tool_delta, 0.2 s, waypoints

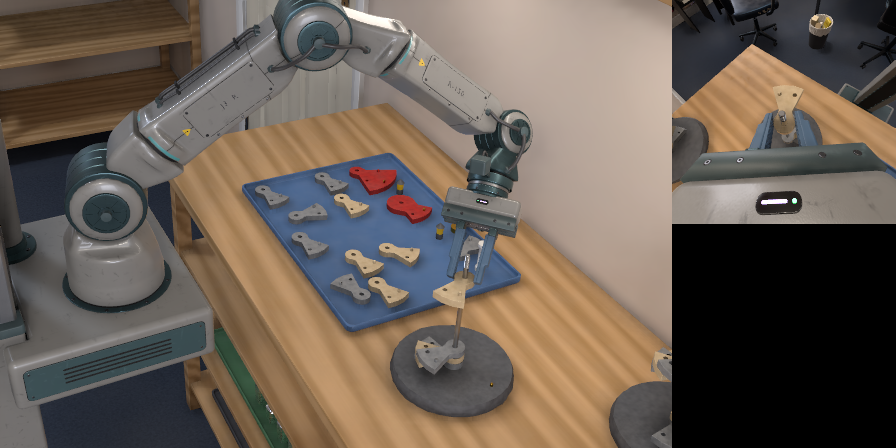R 222 821 1100, -26 70 -66, -93 0 36, 30. Base. Camera 1024, 2 56 83, 100 -3 0

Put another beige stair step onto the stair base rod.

R482501517500500500491 B500500500
